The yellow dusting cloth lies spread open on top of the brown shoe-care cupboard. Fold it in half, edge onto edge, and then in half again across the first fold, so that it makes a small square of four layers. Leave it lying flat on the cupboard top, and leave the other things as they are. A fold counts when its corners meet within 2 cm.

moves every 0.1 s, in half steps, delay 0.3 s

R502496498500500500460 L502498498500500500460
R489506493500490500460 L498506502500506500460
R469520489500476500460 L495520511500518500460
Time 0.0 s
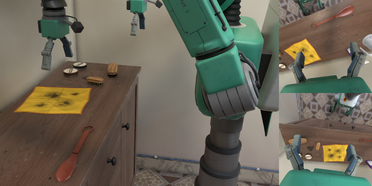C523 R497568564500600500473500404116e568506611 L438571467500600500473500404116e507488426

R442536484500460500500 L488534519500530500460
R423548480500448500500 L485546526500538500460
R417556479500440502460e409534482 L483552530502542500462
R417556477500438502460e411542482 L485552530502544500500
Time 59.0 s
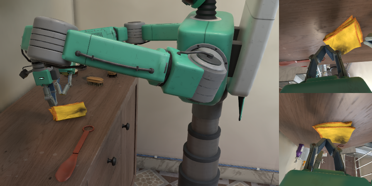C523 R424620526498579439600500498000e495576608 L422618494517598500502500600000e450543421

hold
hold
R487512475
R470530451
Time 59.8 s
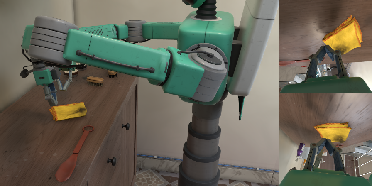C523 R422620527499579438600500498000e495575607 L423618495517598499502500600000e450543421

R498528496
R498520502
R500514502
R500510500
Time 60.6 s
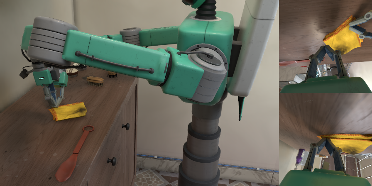C523 R416633519499579438600500498000e491582595 L423618494517598500502500600000e450543421

R491504493
R493504493
R498504496
hold
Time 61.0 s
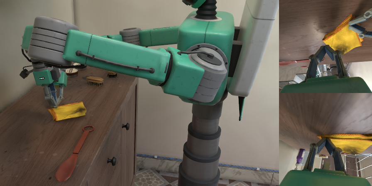C523 R415633519499579438600500498000e490582593 L423618495517598500502500600000e450543421

R502504500
hold
R502502500
R502490502
R504476504 L500496502
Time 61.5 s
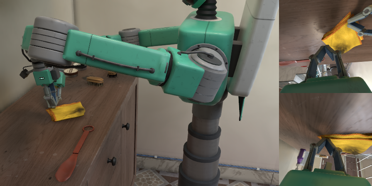C523 R414633518499579438600500498000e490582591 L423618495517598499502500600000e450543421

R507456507e499484508 L497486506
R510440515e502480516 L491476513
R516436532e506476532 L486470520
R521444546e511476543 L485470524
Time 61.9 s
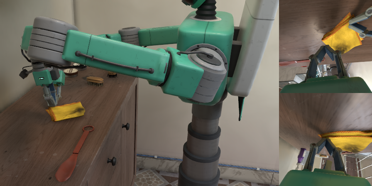C523 R414629518499579439600500498000e490579593 L422617495518598500502500600000e450543421

R522458550e513486541 L486476522
R517472542e511496529 L488480517
R511484525
R507494509 L500496502
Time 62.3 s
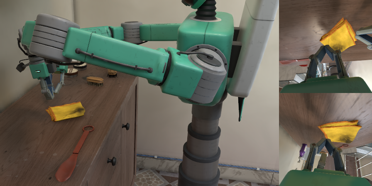C523 R417617526498579439600500498000e492575602 L418612499518598499502500600000e450541426

hold
hold
R517486512506500499540 L516488478500500502540
R533472526514500500540 L529478454500500504540e508486445
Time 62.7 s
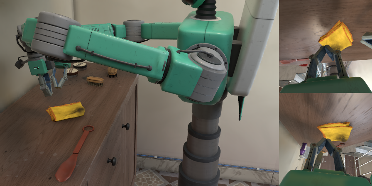C523 R419616530499579438600500498000e494574605 L417611500518598499502500600000e450541428

R547458539520500500540 L542466431501500506540e515480418
R556452546522500500540 L551462418501500506540
R558450552524500499540 L552462412501500506540
R556452550524500499536 L553464414498500504540
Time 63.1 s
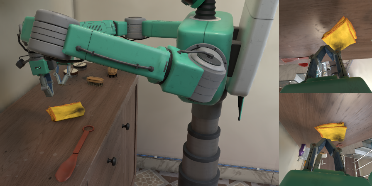C523 R424611534499584445600500498009e496569611 L422607492515599500503500600000e452538417

R547462541520500498500 L542470431498500502530
R533472528514500498500e512482515 L529478450
R516486516508498499500e502492502 L513488476498500500500
Re498500496 L505494493
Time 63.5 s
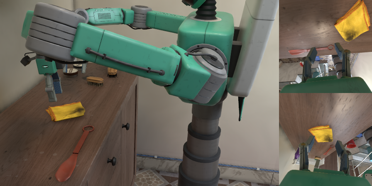C523 R434603543498591458600501497070e501560618 L431601476511599500502499600066e457533401

R502498502
L502496502
hold
hold
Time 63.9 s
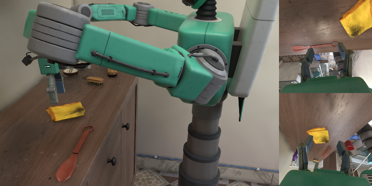C523 R437601546499593463600500498070e503557621 L434599471510599500502500600070e461532394

hold
L502496504
hold
hold
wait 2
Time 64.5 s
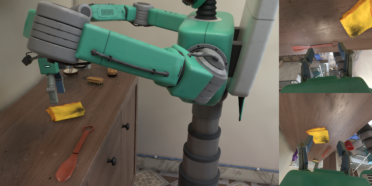C523 R437601546499593463600500498070e503557621 L434599471510599500502500600070e461531394

hold
hold
hold
hold
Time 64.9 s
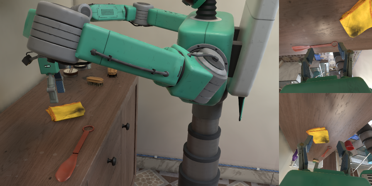C523 R437601546499593463600500498070e503557621 L434599472510599500502500600070e461531394

hold
hold
hold
hold
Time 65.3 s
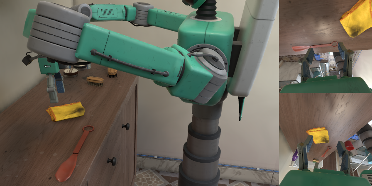C523 R437601546499593463600500498070e503557621 L434599472510599500502500600070e461531394

done
